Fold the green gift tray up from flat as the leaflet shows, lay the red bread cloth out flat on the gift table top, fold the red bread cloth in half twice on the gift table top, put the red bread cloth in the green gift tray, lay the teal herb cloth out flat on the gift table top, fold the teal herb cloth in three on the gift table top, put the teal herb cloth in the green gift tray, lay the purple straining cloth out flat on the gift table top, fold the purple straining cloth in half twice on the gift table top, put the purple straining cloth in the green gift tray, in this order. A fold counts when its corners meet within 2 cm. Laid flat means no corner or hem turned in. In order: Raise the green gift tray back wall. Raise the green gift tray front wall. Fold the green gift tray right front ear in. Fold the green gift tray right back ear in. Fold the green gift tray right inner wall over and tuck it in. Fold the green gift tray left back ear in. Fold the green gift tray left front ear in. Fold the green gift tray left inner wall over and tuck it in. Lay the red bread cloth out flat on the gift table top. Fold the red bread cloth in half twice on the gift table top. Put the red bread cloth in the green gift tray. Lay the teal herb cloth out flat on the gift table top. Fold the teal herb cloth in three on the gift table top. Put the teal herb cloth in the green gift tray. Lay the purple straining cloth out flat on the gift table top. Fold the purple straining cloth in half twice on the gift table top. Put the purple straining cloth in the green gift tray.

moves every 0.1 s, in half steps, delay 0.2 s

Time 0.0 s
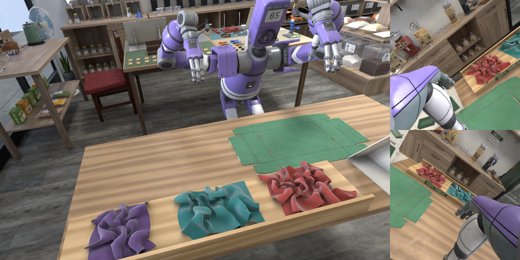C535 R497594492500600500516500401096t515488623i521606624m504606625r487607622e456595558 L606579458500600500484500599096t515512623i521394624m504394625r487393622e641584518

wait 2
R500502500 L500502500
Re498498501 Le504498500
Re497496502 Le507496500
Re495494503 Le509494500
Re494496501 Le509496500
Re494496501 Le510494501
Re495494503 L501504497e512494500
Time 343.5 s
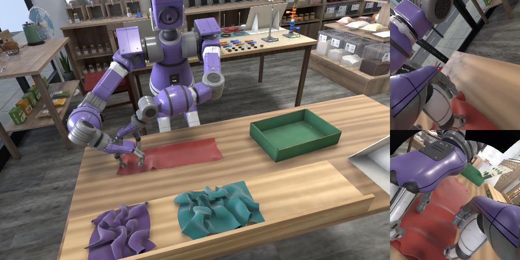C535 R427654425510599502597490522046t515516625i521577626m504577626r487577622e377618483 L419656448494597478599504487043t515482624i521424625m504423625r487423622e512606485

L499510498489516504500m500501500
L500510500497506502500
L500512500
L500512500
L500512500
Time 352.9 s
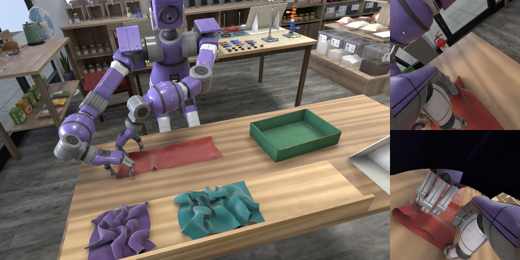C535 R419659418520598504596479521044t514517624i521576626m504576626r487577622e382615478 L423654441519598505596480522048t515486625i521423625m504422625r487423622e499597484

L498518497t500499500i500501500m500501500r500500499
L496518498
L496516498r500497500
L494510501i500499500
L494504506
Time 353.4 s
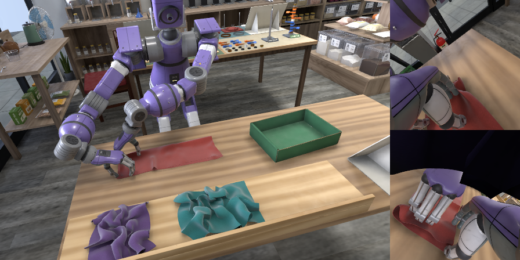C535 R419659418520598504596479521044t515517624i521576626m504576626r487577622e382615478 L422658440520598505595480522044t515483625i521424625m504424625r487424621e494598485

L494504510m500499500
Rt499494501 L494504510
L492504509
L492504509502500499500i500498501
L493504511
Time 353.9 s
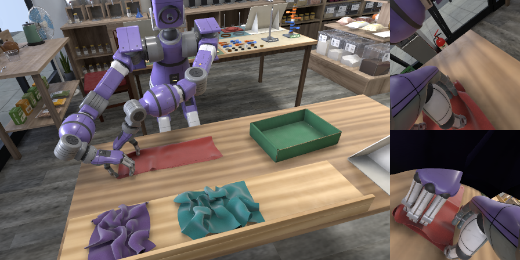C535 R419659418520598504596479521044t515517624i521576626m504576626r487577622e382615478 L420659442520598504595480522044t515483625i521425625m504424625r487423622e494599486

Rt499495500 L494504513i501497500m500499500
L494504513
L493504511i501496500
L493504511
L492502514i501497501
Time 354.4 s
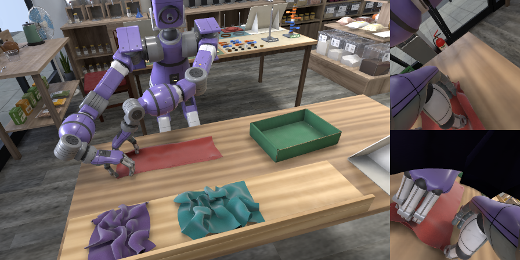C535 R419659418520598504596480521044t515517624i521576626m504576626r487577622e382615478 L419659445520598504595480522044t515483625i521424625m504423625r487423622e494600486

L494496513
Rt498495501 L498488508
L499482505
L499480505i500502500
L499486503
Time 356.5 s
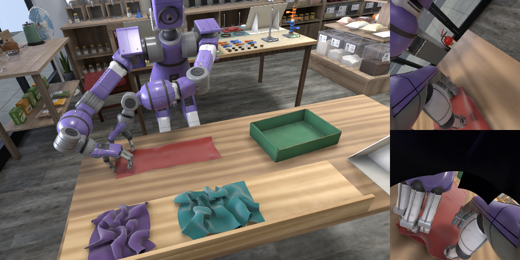C535 R416656425520598504595479521045t514517625i521576626m504576626r487577622e374617485 L414656445523595478595484526045t515483625i521423626m504423625r487423622e497599485

R501512502 L500512500e498522508
R501512502 L498512501e497520506
Rt501501500 L500510500499500498500e498512504
R500510500 Li500499500
hold
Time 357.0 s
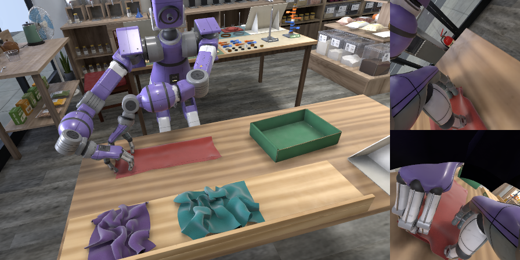C535 R417659425521598504595479521044t514517625i521576626m504576626r487577622e375618485 L414659446522595478595484526044t515483625i521425626m504423625r487423622e496602486

Li501498500
Rt501500500
R502508496 Li501497500
R505508493
R506508490 L503508501
R507508489500500500500 Li501497501
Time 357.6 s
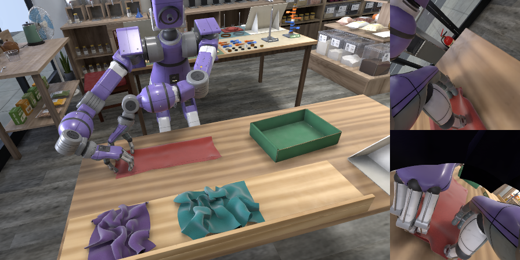C535 R417659424520598504596479521043t516518624i521576626m504576626r487577622e375618485 L414659446522595477595484526044t515483625i520425625m504423625r487423622e496603486

R507508489 Li502497501
R505508488t497498500
R505508488500498500500
R506508487t495497501 Li502497501
R506508487500500500500t494497501
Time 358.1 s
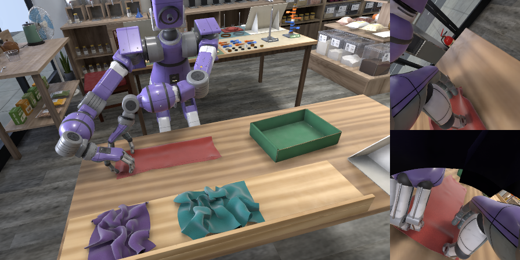C535 R418659422519598504596480521042t519519624i521576626m504576626r487577622e378617482 L414659446522595477595484527044t515483625i521424625m504423625r487423622e496603486

R506508487t493497501
R508508486t491496500 L502510499502500499500i502496501
R506508487t489496500
R506502490499498503500t488496500
R504494495499498505500t487497499
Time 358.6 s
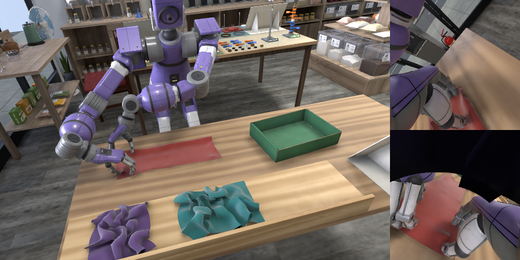C535 R419659419518598505596481521043t521518625i521576626m504576626r487577622e381616480 L414659445522595477595485527044t515483625i521425625m504423625r487423622e496603486

R503488498499500505500t493498499
R500484500498500504500t503501500
R500490500498500504500t506502501
Li501495500
Rt503501500 Li501494500
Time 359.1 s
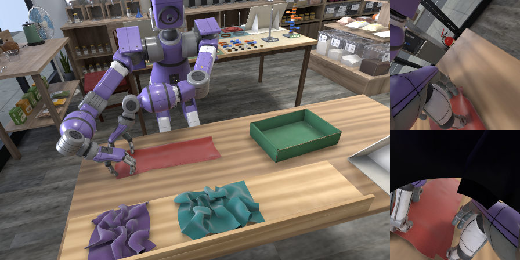C535 R420656418514599503597486522046t511516624i521576626m504576626r487577622e381615479 L414659445521595477595485527044t515483625i521425626m504423625r487423622e496603486

hold
R499502498 L501508502
R499506498501500497500
R501510497501500495500
R501514497501500495500 L501506502i501494501
R502514496
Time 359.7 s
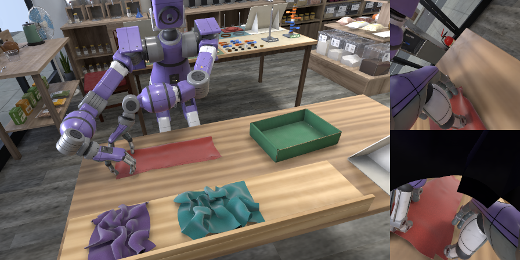C535 R420657418514599503597486522044t515517625i521576626m504576626r487577622e381615479 L414659445522595477595485527045t515483625i521424625m504423625r487423622e496603486

R501514497501500497500
R500512496501500495500 L500504500
hold
hold
Li501496501
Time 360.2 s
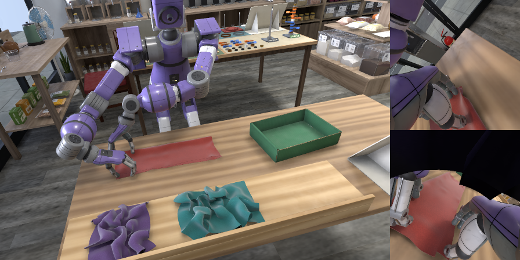C535 R420659418517598504596482521044t515518624i521576626m504576626r487577622e383616478 L414659446522595477595485527045t515483625i521423625m504423625r487423622e496603486

hold
Rt498499500
L502506496
L505506493i501496500
L508506491
Rt498499501 L507506489i500497500
Rt497499501 L507506489
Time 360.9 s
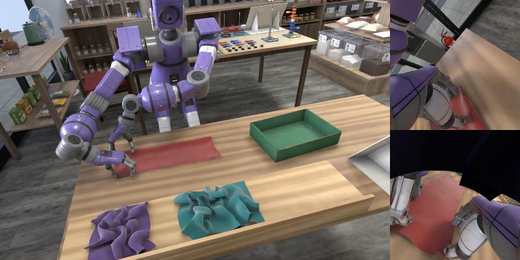C535 R420659417518598504596481521043t516518624i521576626m504576626r487577622e383616478 L414658446522595477595484526045t515483625i522423626m504423625r487423622e496603486

L507506489i500499500
L507506489i500500501
Rt497498500 L507506489i500501500
L507506489
L507506489i500501500
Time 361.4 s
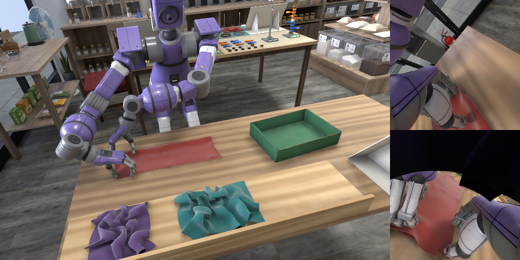C535 R420659417518598504596481521043t516519625i521576626m504576626r487577622e383616478 L415658443522595477595484526046t515483625i522421626m504423625r487423622e497603486

Rt497497500 L507498492505500501500i499501500
L507488492512500505500
L503482494513500506500
Rt497497500 L502482496511502507500i500501500
hold
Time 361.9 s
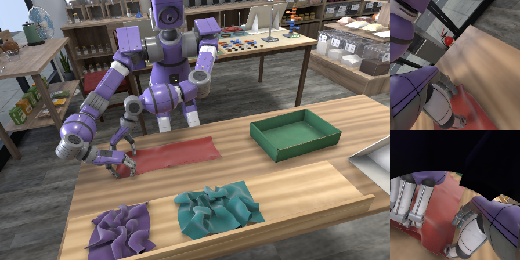C535 R420659417518598504596481521043t515518624i521576626m504576626r487577622e383616478 L417657441520596481595485526045t515483625i521423626m504423625r487423622e498602486

hold
L499500498
Rt497496500
Rt498498500i500499500m500499500r500498500 L504500500503500501500
R498502501501506502500r500499500 L524498505504500502500
R498492501500510504500t499500501i500498500m500498500r500499500 L544496509506500506500e559502494
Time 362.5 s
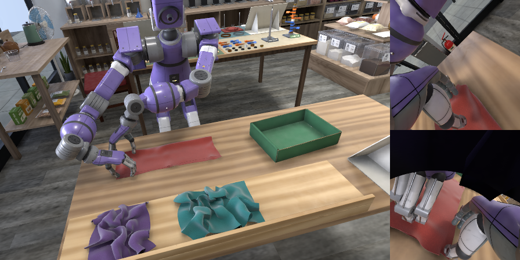C535 R420659417518598504596481521043t515518624i521576626m504576626r487577622e383616478 L417655441517598486596487524045t515483625i521424626m504423625r487423622e498602485

R498484501499514505500t501504500i500497499m500498499r500494500 L555492512507500508500e574496492
R497480502499516505500t502510499i500494499m500497499 L556492514507500508500e572490493
R495488503500522504500t501502500i500499500m500499500r500498500 L555492515507500508500e569494500
R494494501502530503500i500502500m500501500 L555494515507500508500e566502506
R494500501502536503500i500502501m500500501r500503500 L555494515507500508500e563508510
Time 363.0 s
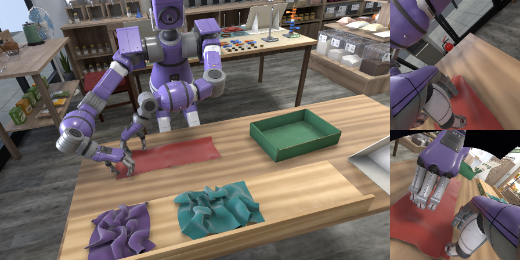C535 R419656417514599502599486510034t515524624i521571625m504573625r487570622e379617481 L429653444511599490597491524045t515483625i521424626m504423625r487423622e513602484

R495500503502536503500t500499500r500501500 L555494515508502507500e560508512
R493500504501536502500t500505499i500497500m500498500e465500531 L555492515508502507500e559506515
R492500502501534502500t500502500m500498500r500499500 L553494516507500508500e558508517
R494502501504534502500t500504499i500497499m500498499 L553494516507500508500e558508520
R494502501504536502500t500499500i501500500m500499500r500498500 L551494512507500508500e550506520
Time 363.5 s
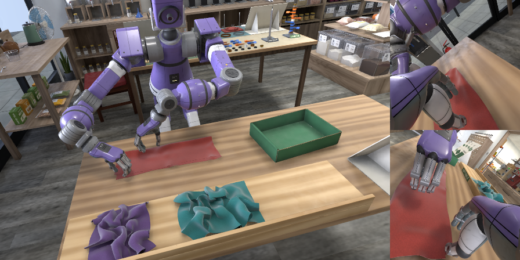C535 R417656418511599500597489477034t515523624i521572625m504573626r487573622e370618489 L443651449504600497597497522045t515483625i521424626m504423625r487423622e530603487

R493500500502536503500t500503500i500498500m500499500 L532496507
R494500501502534503500t500499500i500499500m500498500 L511500503
R492502502502534503500t500502500m500499500r500499500
R492502502502536503500t500508498i500496499m500497499r500499500
R494502501502536503500t500501500i500499500m500499500
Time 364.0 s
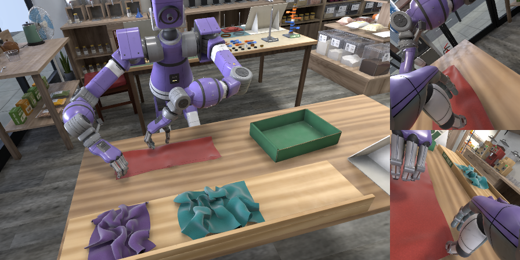C535 R416656418507600499585493447030t515525624i521569625m504570625r487571622e364617496 L452650451499600500597501522045t515483625i521424626m504423625r487423622e540604490

R494500501502536503500t500506499i500497500m500498500r500498500
R494500501501534502500t500497501i500502501m500501500
R494500501501534502500t500504500i500498500m500498500r500498500
R494500501502536503500t500497501i500500501
R494500501502536503500t500502500i500498500r500499500
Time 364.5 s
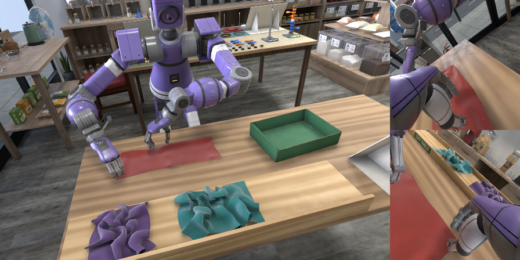C535 R414656418504600499563496422024t515529623i521568625m504569625r487568622e360616501 L452650451500600500597500523045t515483625i521424626m504423625r487423622e540604490

R494502501504536502500t500497501m500499500
R496500500504536502500t500499501m500499501r500499500
R496500500503536505500t500502500i500497500m500499500r500499500
R494502501503532505500t499500500i500499500m500499500
R496508500504520502500t500499500
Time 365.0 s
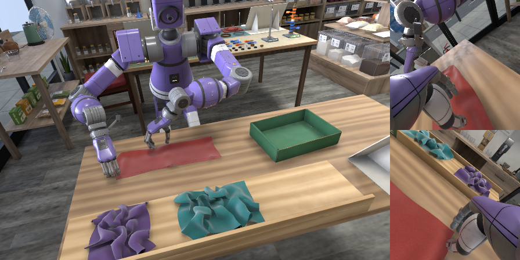C535 R412656419501600501534500406023t515528625i521566625m504567626r487567622e360617502 L452650451500600500597500523045t515483625i521424626m504423625r487423622e540604490

R500514500i500501500
R500516500503500501500t500499500
R500516500503500501500
R500514500503500501500
R502514499503500501500
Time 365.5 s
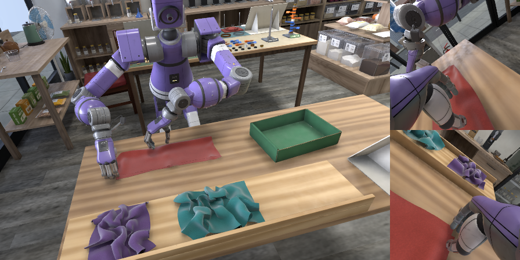C535 R411659419500600503522503402023t515528624i521565625m504566625r487566621e362619501 L452650451500600500597500523045t515483625i521424626m504423625r487423622e540604490

hold
R500506500
Ri500502501
hold
R499506503501498502500i500503501 L500500500
R499506503497498506500
R502508503491500512500i500504501
R502508503487500514500
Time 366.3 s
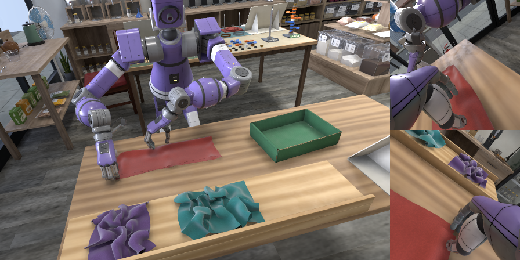C535 R411660419500600504522504402022t515528624i521564625m504566625r487566621e363620501 L452650451500600500597500523045t515483625i521424626m504423625r487423622e540604490

R502508503487500514500t500502500i500501500m500498500r500498500
Rt501507499i500496499r500493500
R499510498t501513497i500491498m500497499
Rt502520494i500488497m500495498
R500508496t502513496i500492498r500498500
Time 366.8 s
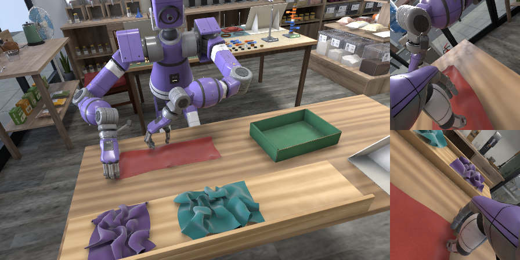C535 R412660419490599495522497402021t514529624i521565625m504564625r487564622e363621502 L452650451500600500597500523045t515483625i521424626m504423625r487423622e540604490

R501506497t500493502i500503501m500501501r500501500
R501504497t500494502i500502501m500501501r500498500
R501504497t501503499i500498500m500498500
R501504497t502512496i500493498m500495498r500497500
hold
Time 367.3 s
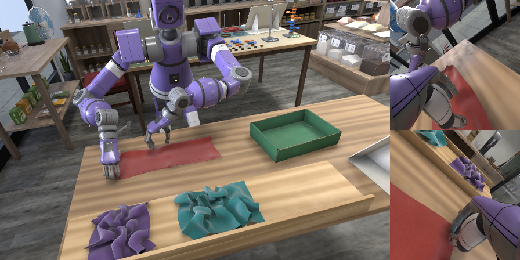C535 R412661418490599495522497402005t515539622i521557624m504562625r487560622e363622502 L452650451500600500597500523045t515483625i521424626m504423625r487423622e540604490

R500504500t501508497i500495498m500497499r500498500
Rt501507498i499494498r500498500
hold
Rm500499500
R498504501t501506498i500494499r500498500
R498504501501500502500t501504499i500495499m500499501
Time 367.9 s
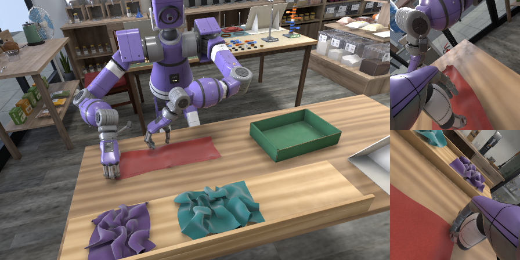C535 R412661417490599495522497402000t516545621i520554623m504556623r487555622e364622501 L452650451500600500597500523045t515483625i521424626m504423625r487423622e540604490

R500502500509500504500t501501500i500498499m500501501r500501500
R500502500519502505500t500493502i500503501m500504502r500505500
R501500497522502506500t500488503i500506501m500506502r500508500
R500498500521502504500i500506501
R499500503t500489501i501511501m500506500r500507500
R497500506t500496501i501508502m500502500r500502500
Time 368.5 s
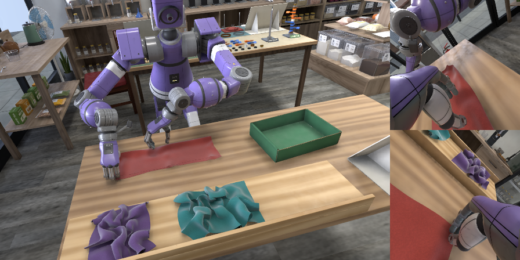C535 R412660417486599507521510403006t515537623i521556624m504560625r487560622e367621497 L452650451500600500597500523045t515483625i521424626m504423625r487423622e540604490

R498500508498500501500t500493500i501514501m500506500r500506500
R498502508497500499500t500497500i500511501m500502500r500503500
R498502508497500499500t500492500i500516500m500507500r500508500
R498502508495500499500i500514501
R498506504487498498500r500504500
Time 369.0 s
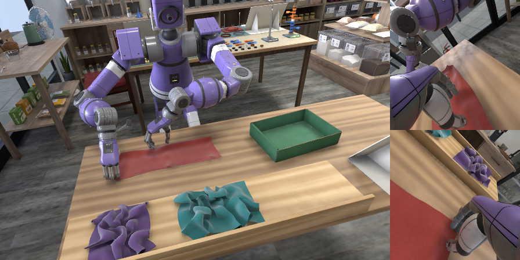C535 R411660420486599509520512403024t515528624i521567625m504566625r487567622e367621496 L452650451500600500597500523045t515483625i521424626m504423625r487423622e540604490

R496510505482498497500m500502500
R496512505479498496500
R498514504479496496500i500504501
R499514503487498498500t500502500i500503500r500498500e484496521
Rt500509499i500494499m500498499r500497500e491498508
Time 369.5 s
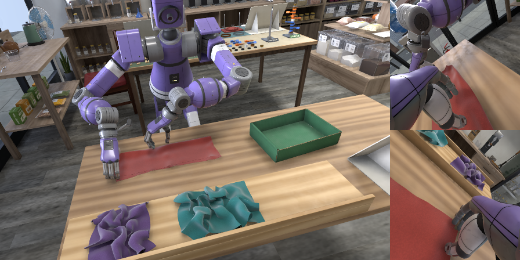C535 R411660420489599494522497403039t515522624i521579626m504571625r487572622e362621503 L452650451500600500597500523045t515483625i521424626m504423625r487423622e540604490

R497516499t501516497i500489499m500496499
Rt501499500i500496500m500501500r500502500
Rt501496501m500501500r500502500
Rt502500501i500499500m500498500r500497500
Rt501492502i500498500m500501500r500501500
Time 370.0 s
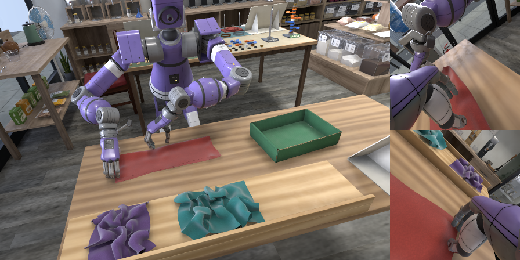C535 R411660420490599491522493403026t514530622i521573625m504570625r487571622e360620504 L452650451500600500597500523045t515483625i521424626m504423625r487423622e540604490

R498510501496498498500t501491502
R499508503489498497500t502488502
R499506505482498497500t502488502
R500504507479498496500t502487502
R499504505484498496500t502485502i500502500m500502500r500502500
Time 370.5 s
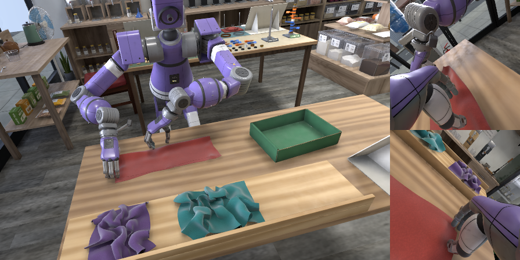C535 R411660420491599485523488403029t514528623i521572625m504572625r487572622e359620506 L452650451500600500597500523045t515483625i521424626m504423625r487423622e540604490

R499506503t502485502
R501508497t502483501i500504500m500504500r500504500
R502508496502500499500t502483501
R501510497504500500500t502482500i500504500m500504500r500504500
R501510497t503484500
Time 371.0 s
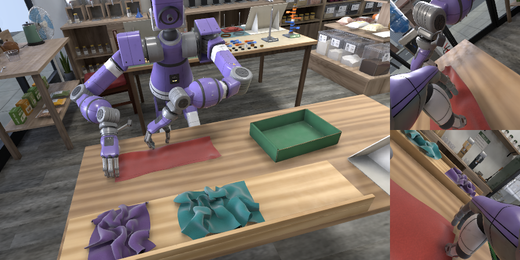C535 R411659420493597476524478405038t515521624i521574625m504574625r487574622e357620510 L452650451500600500597500523045t515483625i521424626m504423625r487423622e540604490

R501512497503500501500
hold
R500512500504500500500t502491500
R500516500513502502500t502493501
R501518497519502505500
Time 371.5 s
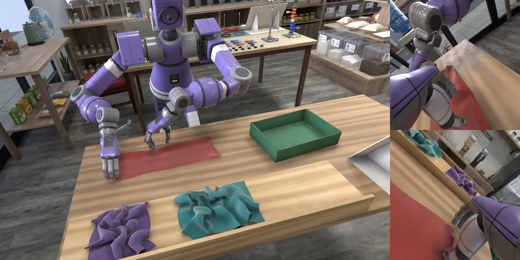C535 R411659419493598479524482405051t515511624i521578625m504578625r487578622e358620508 L452650451500600500597500523045t515483625i521424626m504423625r487423622e540604490

R501518497522502506500t503495501
R499518498521502504500t503496500
Rt503498500
Rt502499500
Rt502500500
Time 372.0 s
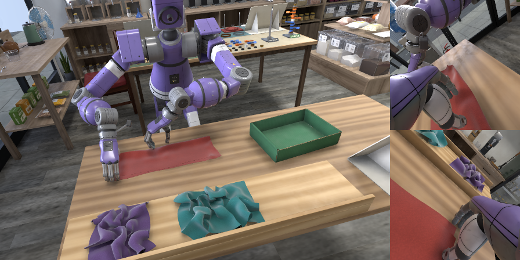C535 R411660418489599497522499403053t515510625i521578625m504578625r487578622e362620501 L452650451500600500597500523045t515483625i521424626m504423625r487423622e540604490

Rt502500500
R501508502497500499500t502501500
R500506504489500497500t502502501
R500504504481498495500t502503501
R500504507479498496500
R499506505482498497500t501505500i500498500m500498500r500498500
